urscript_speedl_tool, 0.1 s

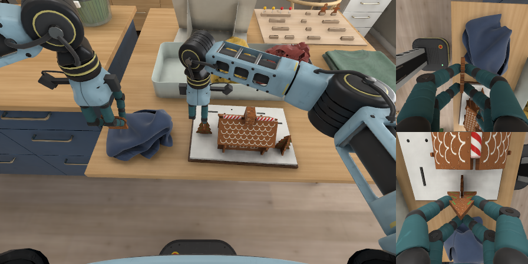R 4 455 384, 2 100 1, -7 1 -100, 29, tips 19 -23 131, 19 22 130, -19 7 131, -19 -4 131. L -201 340 274, 0 100 0, 0 0 100, 0, tips 19 9 130, 19 -8 130, -19 -8 131, -19 8 131. Base. Head 0 55. Camera 580, 0 82 57, 100 0 0

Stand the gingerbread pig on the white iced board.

speedl(in_tool([-0.002, 0.000, 0.052, 0.00, 0.00, 0.00]), a=5) # right
rq_move(222) # right
set_thumb([0.000, 0.000, 0.000]) # right
set_index([0.000, 0.000, 0.000]) # right
set_middle([0.000, 0.000, 0.000]) # right
set_ring([0.000, 0.000, 0.000]) # right
speedl(in_tool([0.000, 0.000, 0.000, 0.00, 0.00, 0.00]), a=5) # left
rq_move(254) # left
set_thumb([0.000, 0.000, 0.000]) # left
set_index([0.000, 0.000, 0.000]) # left
set_middle([0.000, 0.000, 0.000]) # left
set_ring([0.000, 0.000, 0.000]) # left
set_base([0.000, 0.000, 0.00])
set_head([0.00, 0.00])
